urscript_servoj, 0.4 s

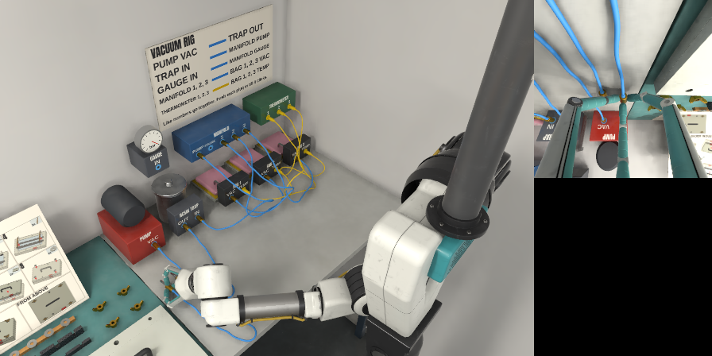R joints 12 -13 -49 76 -35 -66 -3, 596 142 27, 71 0 -71, 36 86 36, 11, tips 0 -13 199, 12 7 200, -8 5 199. Torso joints 532. Base. Camera -149 555 1101, 51 -57 -64, -74 -67 0
servoj([0.2160, -0.2199, -0.8496, 1.3237, -0.6176, -1.1445, -0.0470])
rq_move(239)
set_thumb([0.000, -0.013, 0.199])
set_index([0.012, 0.007, 0.200])
set_middle([-0.008, 0.005, 0.199])
set_torso([0.532])
set_base([0.000, 0.000, 0.0000])

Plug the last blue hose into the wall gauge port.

servoj([0.2160, -0.2224, -0.8478, 1.3423, -0.6146, -1.1608, -0.0603])
rq_move(255)
set_thumb([0.000, -0.007, 0.197])
set_index([0.005, 0.001, 0.197])
set_middle([-0.005, 0.003, 0.198])
